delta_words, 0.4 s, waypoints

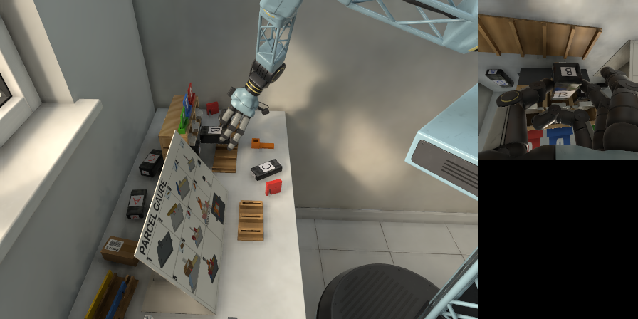R -58 713 967, -56 82 -11, 4 -10 -99, 48, tips 0 -22 173, 30 87 178, 0 49 182, -30 -25 119. Base. Camera 840, 0 67 74, 100 0 0

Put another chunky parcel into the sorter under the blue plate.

R left 35 away 2 tipaway 0 close 14t500514494i500499500m500477497r500500500
